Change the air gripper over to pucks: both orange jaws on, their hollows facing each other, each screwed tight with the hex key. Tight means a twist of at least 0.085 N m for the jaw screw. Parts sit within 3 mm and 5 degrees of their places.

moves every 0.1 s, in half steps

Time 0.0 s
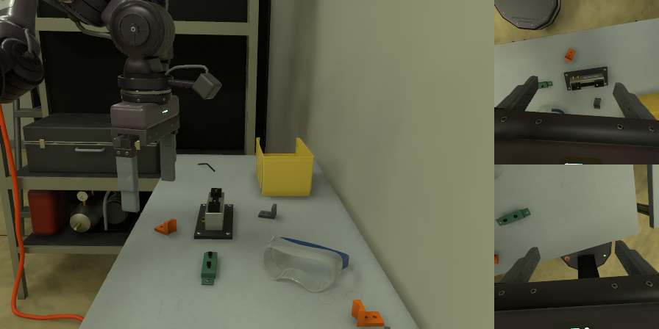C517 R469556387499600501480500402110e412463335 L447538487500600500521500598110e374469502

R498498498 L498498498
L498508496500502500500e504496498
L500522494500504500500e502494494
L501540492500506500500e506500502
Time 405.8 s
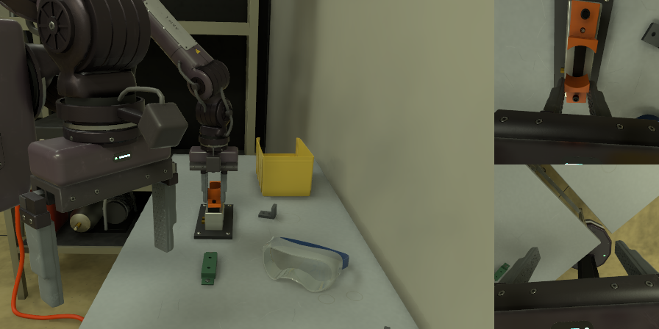C517 R471556336500600501439500421110e398464315 L483599485500600500600500503030e430474486

L500498500500502500509
hold
hold
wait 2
L496500498
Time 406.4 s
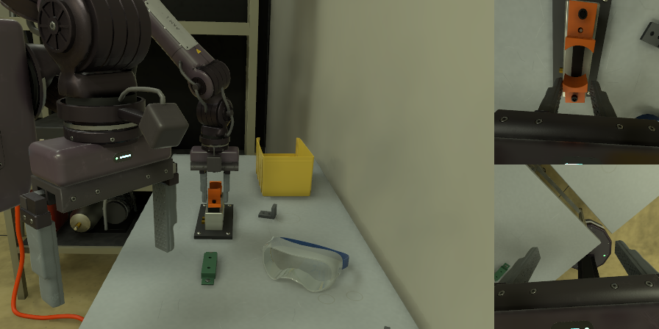C517 R472556336500600501439500421110e398464315 L483599485500600500600500502039e431474486

hold
hold
hold
hold
L498496498
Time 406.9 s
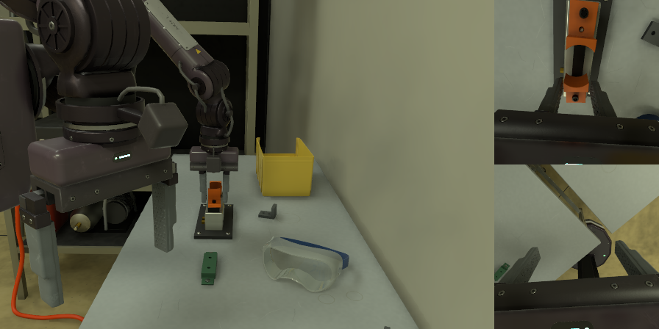C517 R471556336500600501439500421110e398464314 L483599485500600500600500502039e431474486

L498496494
L497496490
L497494488
L499494488500498500500
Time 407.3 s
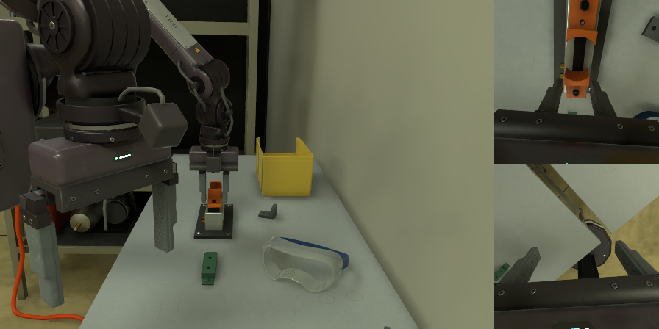C517 R472556336500600501439500421110e398464314 L483598482500600500600500502039e430474486

L499494486
L497496488
L497498490
L498498494
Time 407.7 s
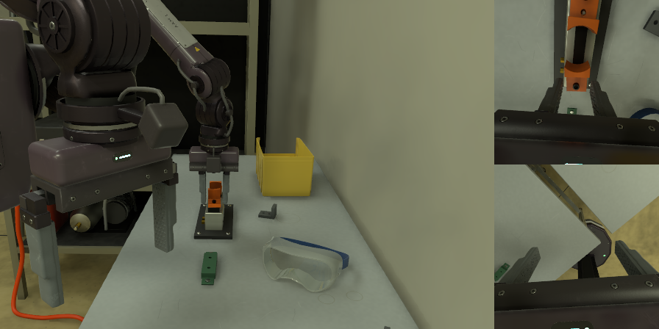C517 R472556336500600501439500421110e398464314 L483598480500600500600500503039e430474486

hold
hold
L498498500500500498493
hold
L496498500500500500493
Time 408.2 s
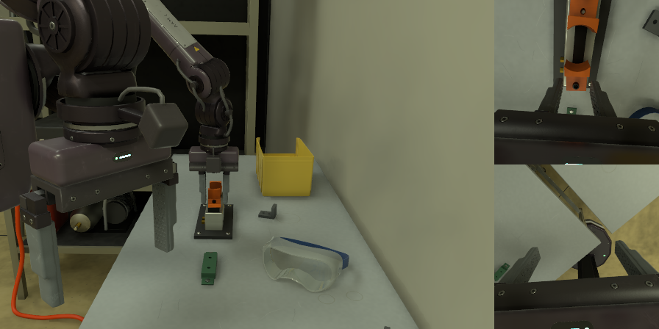C517 R472556336500600501439500421110e398464315 L483598480501600500600499503039e430473486

hold
L498498500500500500493
hold
L498498498500500500493
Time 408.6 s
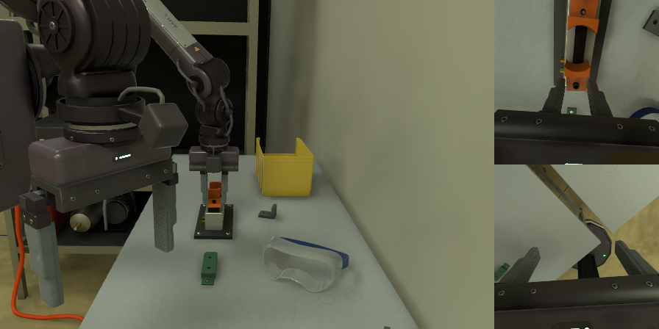C517 R472556336500600501439500421110e398464314 L483598480500600500600500503026e430473486

hold
L496498500500500500493
hold
L498498500500500500497
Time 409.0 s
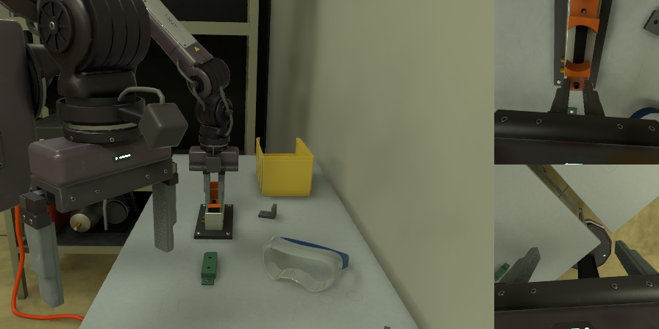C517 R472556336500600501439500421110e398464314 L483598480500600500600500503015e430473486

hold
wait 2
L496500498
hold
hold
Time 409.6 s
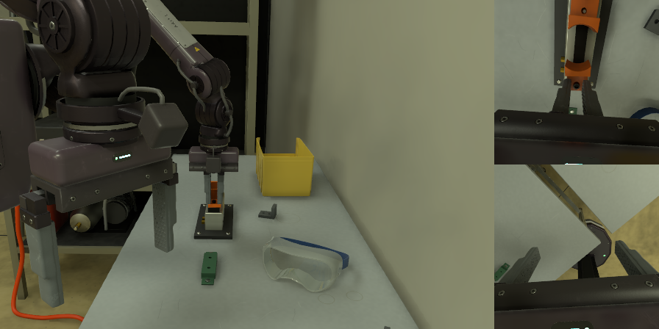C517 R471556336500600501439500421110e398464314 L483598480500600500600500503015e430474486

hold
L498500500500500498494
hold
L498500500500500500494
hold
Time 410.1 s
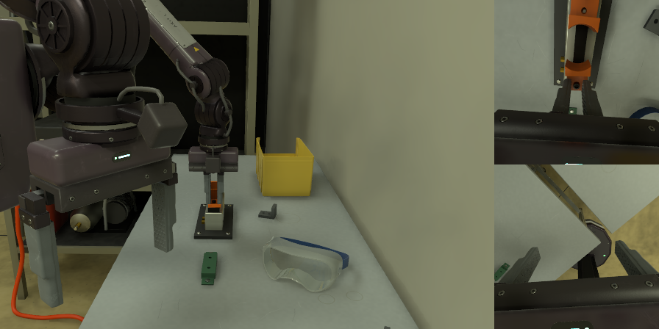C517 R471556336500600501439500421110e398464315 L483598480500600500600500503010e430474486

L498500500500500500496
hold
hold
hold
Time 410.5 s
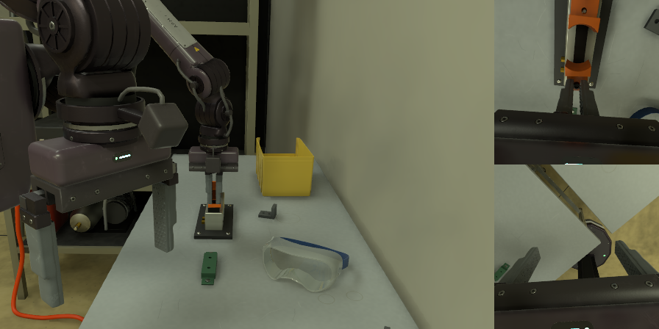C517 R472556336500600501439500421110e398464315 L483598480500600500600500503009e430474486

L498500500500500500497
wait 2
L498500500500470498500
L498500500500446498500
L498500500500462500500
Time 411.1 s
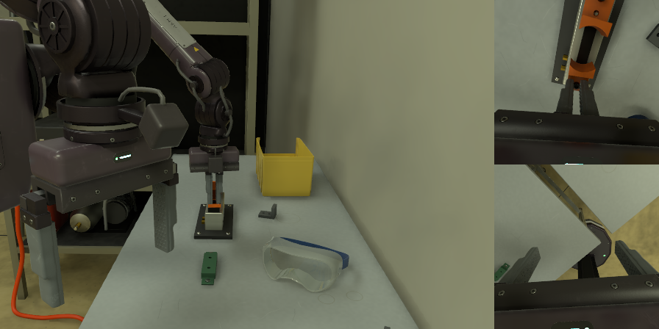C517 R472556336500600501439500421110e398464315 L483598480500600500598499518008e429475487

L496500500500486500500
hold
hold
L496500500500472500500
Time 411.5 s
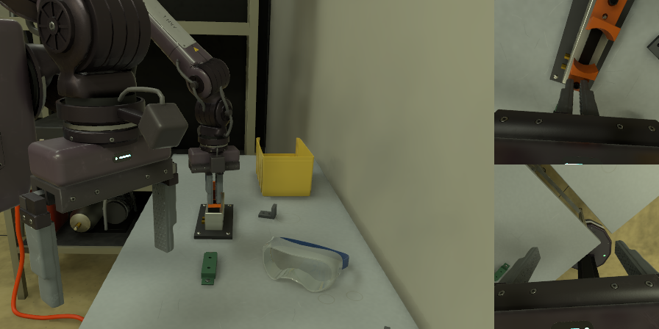C517 R472556336500600501439500421110e398464315 L483598480500600500596500529008e429475487

L496500500500442500500
L496500500500432500500
L496500500500432500500
L496500500500432500500
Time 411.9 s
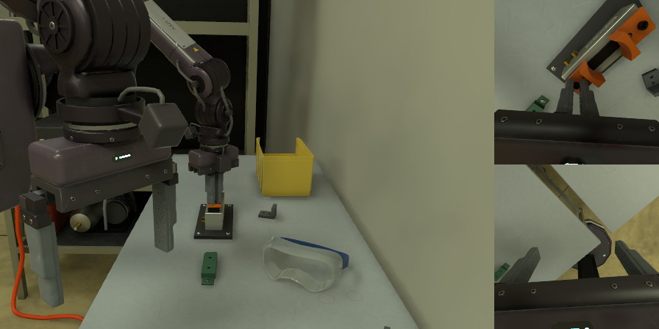C517 R472556336500600501439500421110e398464314 L483598480500600500572499570008e427477489

L496500500500432500500
L496500500500432500500
L496500500500432500500
L494500500500432500500e491522513
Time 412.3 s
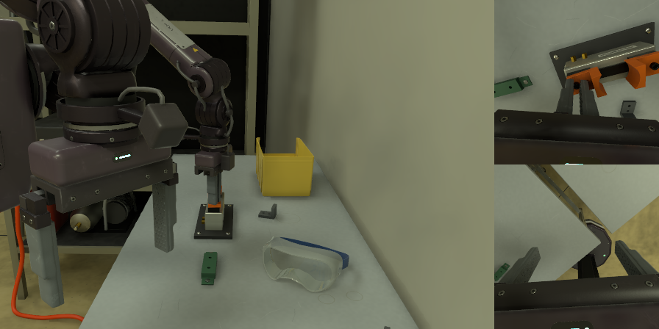C517 R472556336500600501439500421110e398464314 L483598480500600501533499594008e426480491

L494500500500436500500
L494500498500460500500
hold
hold
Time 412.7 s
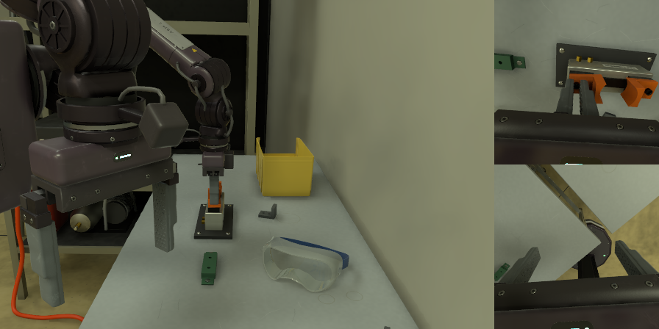C517 R472556336500600501439500421110e397464315 L483598480500600501496499600008e424483493

L498498500500500500500
hold
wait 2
L496498500500500500504
hold
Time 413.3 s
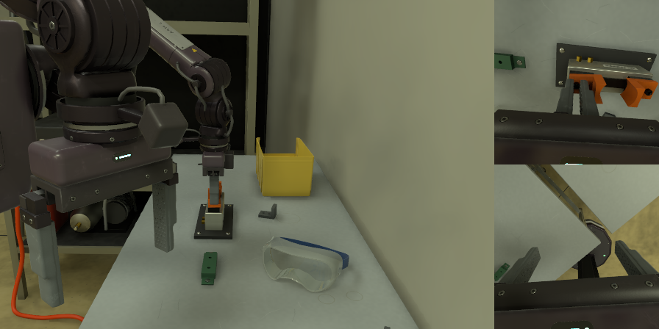C517 R472556336500600501439500421110e398464315 L483598480500600501496499600008e424483493

hold
hold
L498498498500504500500
L498498498500530500500
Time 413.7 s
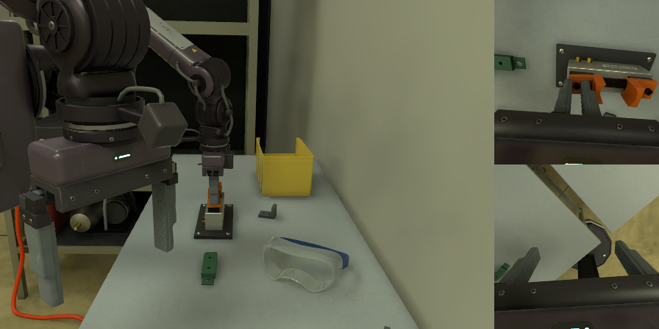C517 R471556336500600501439500421110e398464315 L482598480500600501500499600012e424483493

L496500498500562500500
L496500498500578500500
L496500498500580500500
L498500500500582500500
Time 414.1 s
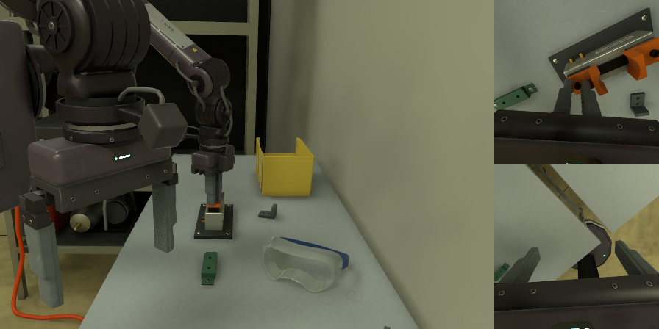C517 R471556336500600501439500421110e398464315 L482598480500600500556500583012e426480491

L498500502500582500500
L496500502500582500500
L496500500500580500500
L498498498500582500500
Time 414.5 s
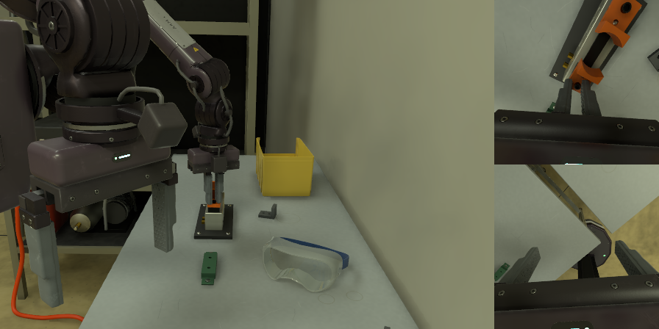C517 R471556336500600501439500421110e398464315 L483598480500600500594500535012e429476488

L498500498500580498500
L498500498500554498500
hold
hold
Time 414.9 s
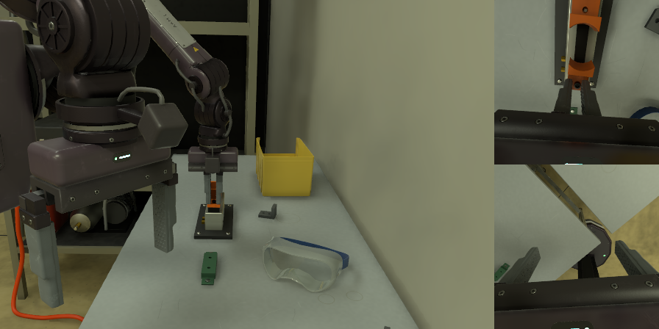C517 R471556336500600501439500421110e398464315 L483598480500600500600500503012e430473486

L498498500500500500530
hold
hold
hold
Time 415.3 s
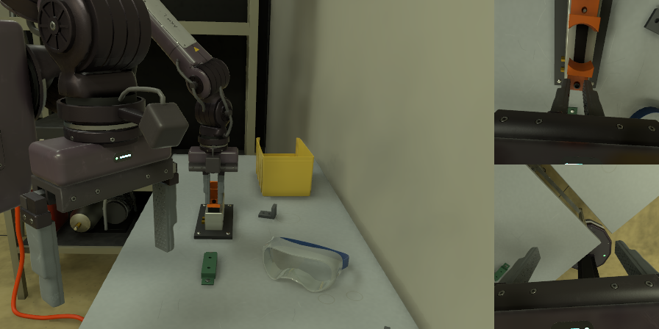C517 R472556336500600501439500421110e398464315 L483598480500600500600500503025e430473486

hold
hold
hold
hold
L498500504
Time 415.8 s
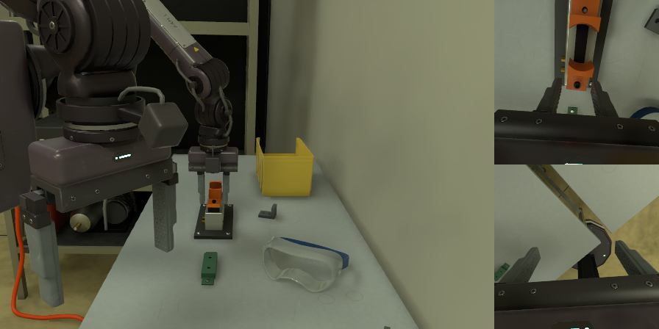C517 R472556336500600501439500421110e398464315 L483598480500600500600500503042e430473486

L497502508
L497502510
L497500510
L497500510
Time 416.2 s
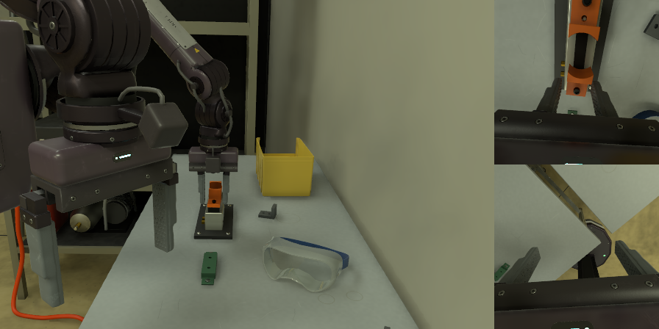C517 R472556336500600501439500421110e398464315 L483599482500600500600500503042e430474486

L497502512
L499502510
L498500506
L498500504
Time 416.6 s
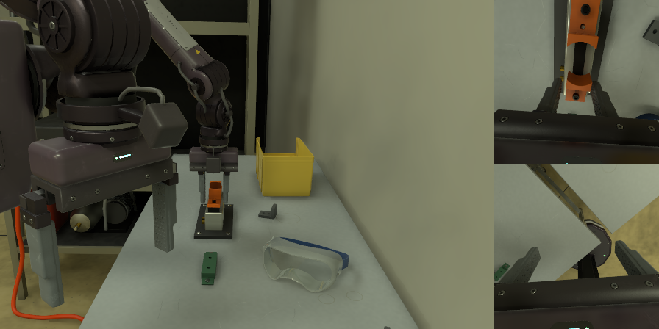C517 R472556336500600501439500421110e398464315 L483599484500600500600500503042e430474486

hold
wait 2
L496498498500500500497
hold
hold
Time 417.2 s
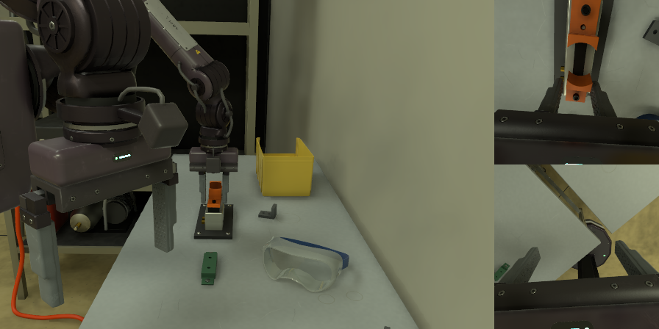C517 R472556336500600501439500421110e398464315 L483600484500600500600500503039e431474486

L498498500500500500497
hold
L498498500500500500497
hold
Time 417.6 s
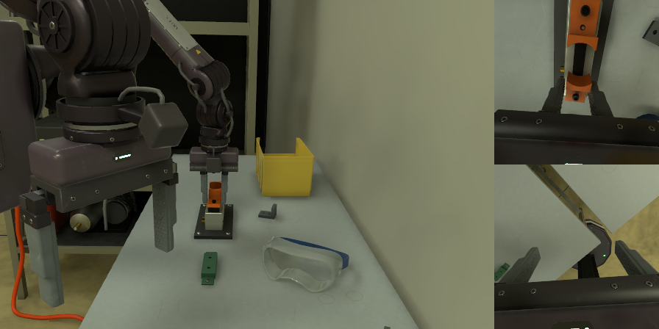C517 R472556336500600501439500421110e398464315 L483599484500600500600500503033e431474486

L498498500500500498497
hold
L496498500500500500497
hold
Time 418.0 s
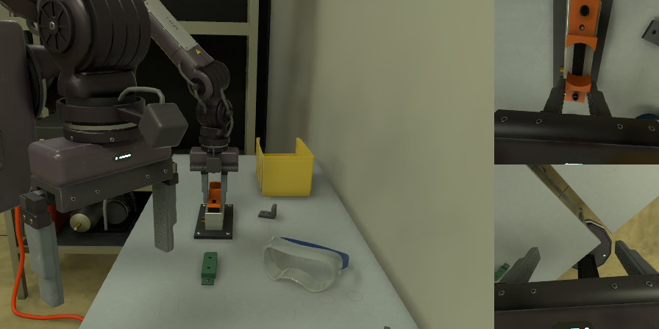C517 R472556336500600501439500421110e398464315 L483599484500600500600500503030e430474486

L496498500502500500497
hold
hold
L496498500500498500500
L496498500500496500500
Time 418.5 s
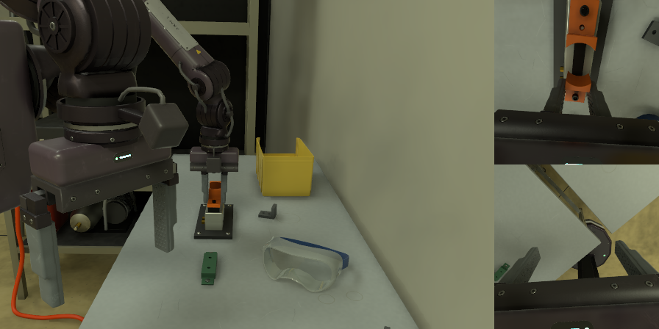C517 R472556336500600501439500421110e397464315 L483599484500600500600500503030e431474486

L496498500500494498500
L496498500500494498500
L496498500500496500500
hold
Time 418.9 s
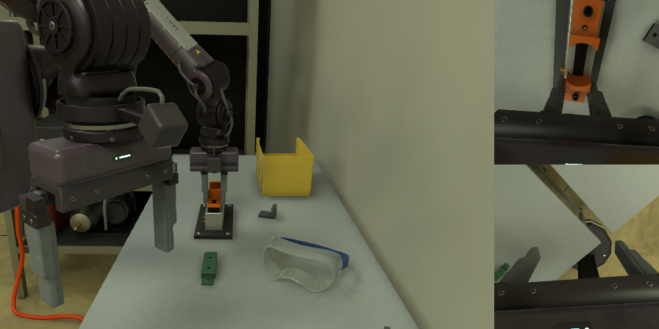C517 R472556336500600501439500421110e397464315 L483599484500600500600500506030e430474486

hold
hold
hold
L496498500500498500515
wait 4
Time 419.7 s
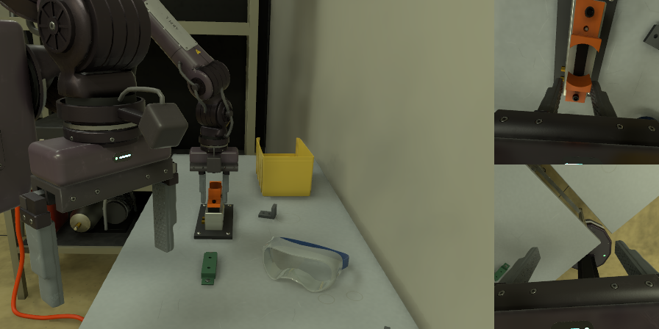C517 R471556336500600501439500421110e398464315 L483599484500600500600500507045e430474486

hold
hold
hold
L498480500
L498460500e474492496
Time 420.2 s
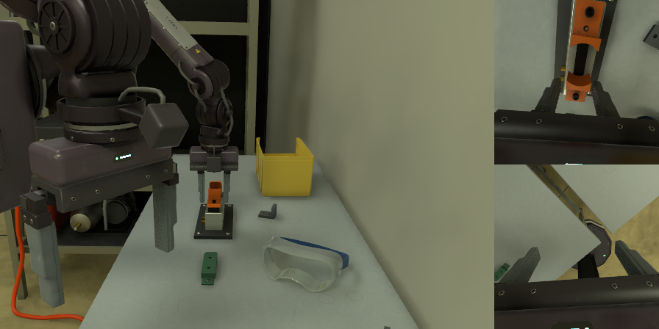C517 R472556336500600501439500421110e398464315 L483598484500600500600500507045e429473486

L498452498e449520517
L498456498e438558540
L498472498e462550532
hold
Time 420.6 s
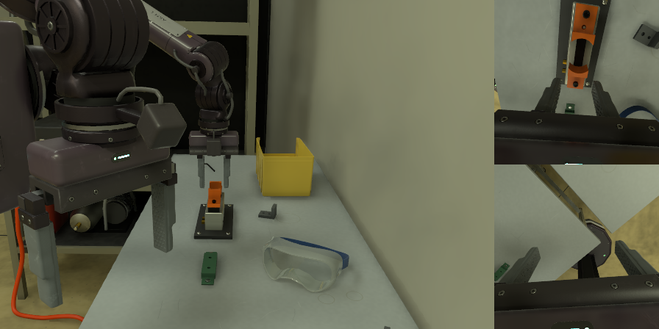C517 R471555336500600501439500421110e397464315 L483589484500600500600500507045e418481491

hold
hold
L500480498500488498500e491516509
L502462498500478498500e481528515
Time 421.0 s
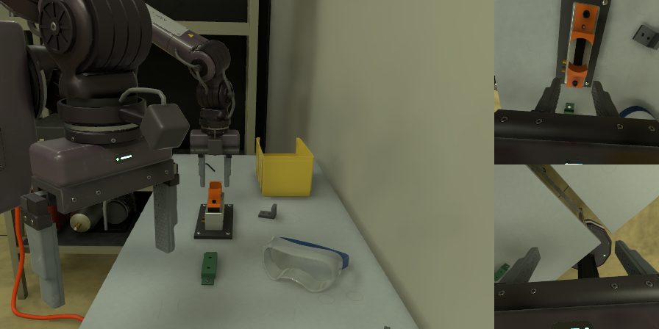C517 R472556336500600501439500421110e398464315 L483588484500600500599500511045e417482492

L504456498500474500500e489526513
L506460496500474500500
L504476496500484500500e502508504
L500492498
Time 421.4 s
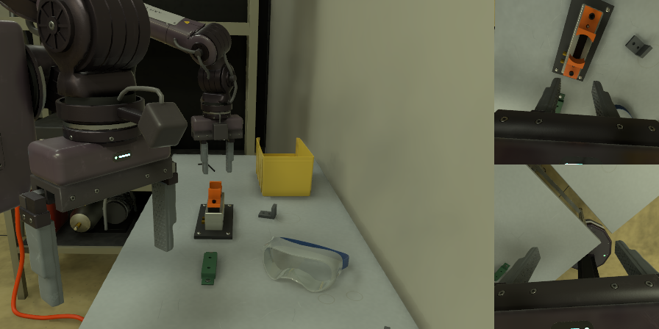C517 R471555336500600501439500421110e398464315 L484580483501600500596499527045e414486493

hold
hold
hold
L500498496 B500500501
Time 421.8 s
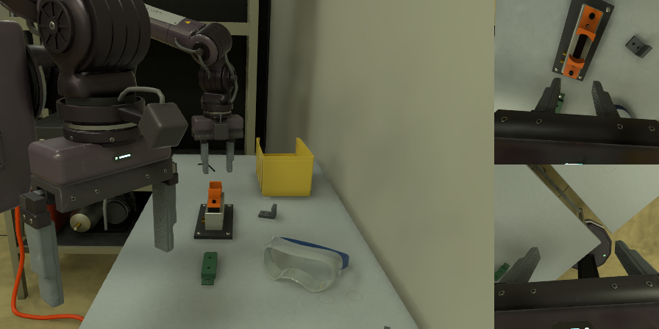C517 R471556336500600501439500421110e398464315 L485580483500600500596500528045e414486493

L502498494 B500500503
L503498490500502500500 B500500505
L507498488500504500500 B500500508
L509500485500504500500 B500500510
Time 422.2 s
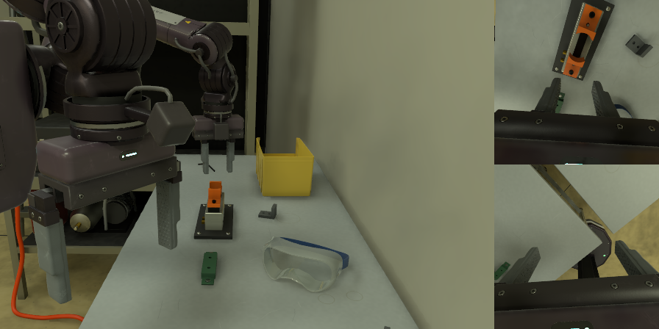C517 R473556338500600501441500420110e399464315 L485580483500600500596500528045e415486494

L513500481500504500500 B500501512
L515498477500506500500 B500501513
L517498477500508500500 B500500515
L516498473500506500500 B500500517
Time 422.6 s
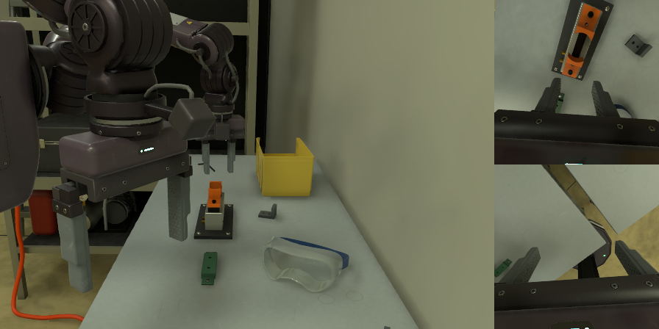C517 R475556342500600501444500417110e402464316 L485580483500600500596500527045e416487497

L518498469500506498500 B500500518
L520498469500508498500 B499500519
L522498469500510500500 B499501521
L522498467500510500500 B500501522
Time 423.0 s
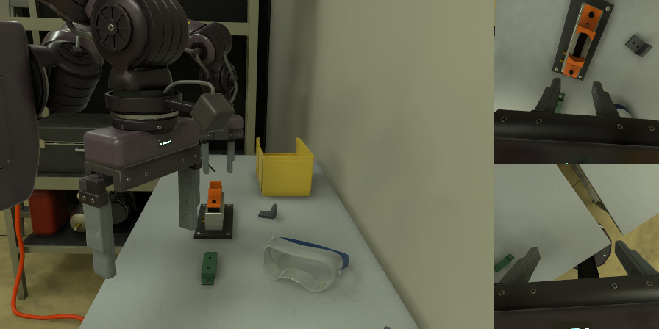C517 R478556349500600501449500414110e407464318 L485580483500600500596500527045e416488501

L524498464500508500500 B500501522
L526498462500508500500 B500500523
L526498462500510500500 B500500523
L524498462500510500500 B500500523
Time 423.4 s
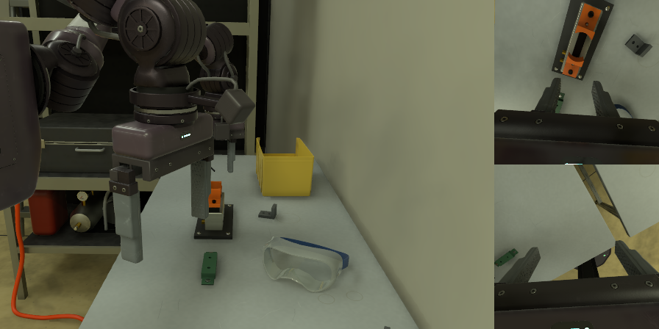C517 R481556356499600501456500410110e412464320 L485580482500600501596500527045e418489505

L524498462500508498500 B500501523
L524500464500508498500 B500501523
L524500464500510500500 B500501523
L524498464500510500500 B499500522
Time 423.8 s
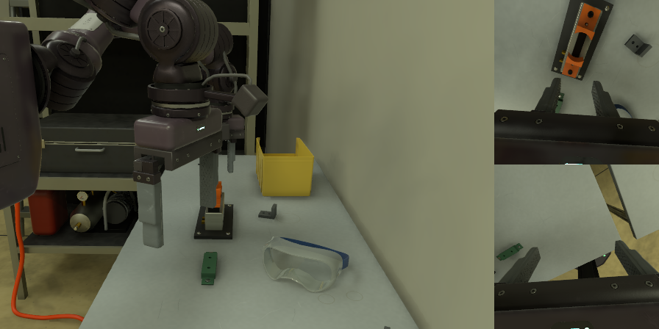C517 R484556364499600501462500407110e418464323 L485580483500600500596500527045e419492509

L522498467500508500500 B499500520
L520498467500508500500 B500500519
L518498469500508500500 B500501518
L518498473500506500500e534528506 B500501517
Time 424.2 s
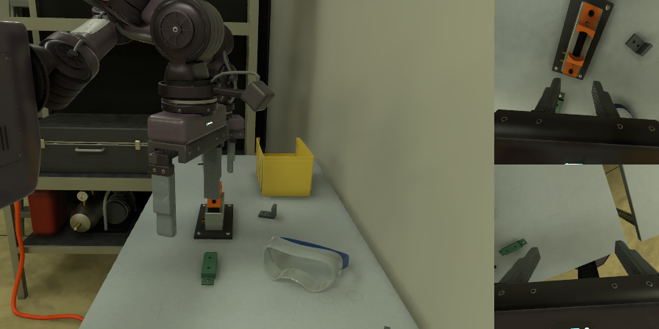C517 R485556370499600501468500405110e422464326 L485580482500600501596500527045e420497513

L515498477500506500500 B500500515
L513498479 B500500514
L509498481500504498500e524506500 B500500512
L507498484500504498500 B500500509
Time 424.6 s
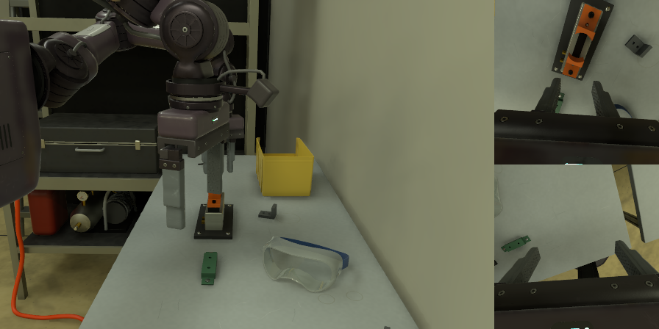C517 R486555375499600500472500404110e425463328 L485580483501600500596499528045e420500516

L505498488500504500500e518500497 B500500507
L503500490 B500500505
L502498494 B500500503
hold
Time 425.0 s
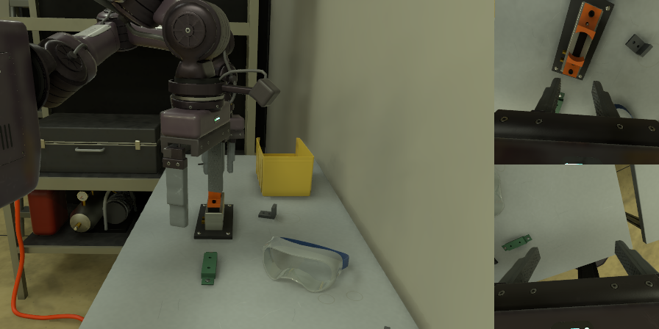C517 R487556376499600501473500404110e426464329 L485580482500600500596500527045e421501516

hold
hold
B499502501
B498508504
B497515507
